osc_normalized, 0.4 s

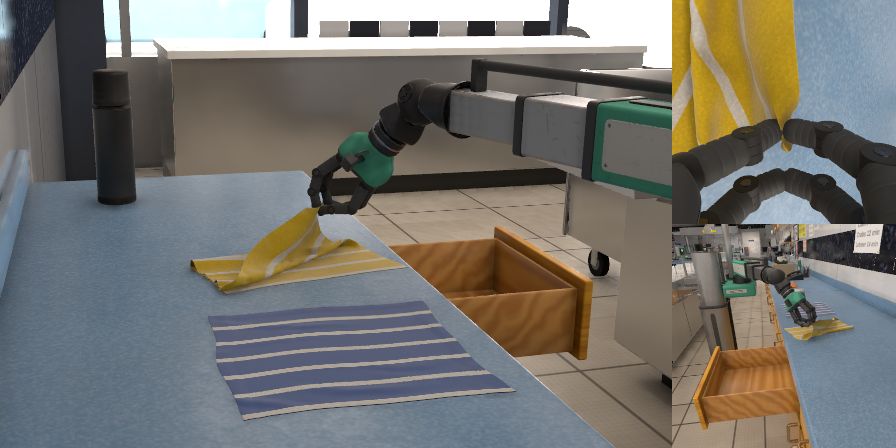R 391 -787 816, 50 -44 -74, 55 -50 67, 0, tips 18 -7 144, 18 7 143, -18 5 143, -18 -5 143. Camera 765 644 1184, -26 -93 -26, -96 26 1

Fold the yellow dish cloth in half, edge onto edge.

[-0.278, 0.269, -0.026, 0.020, 0.036, -0.740, 1.00, 0.000, 0.007, -0.003, 0.000, 0.000, 0.000, 0.000, -0.006, -0.006, 0.000, 0.000, 0.000]
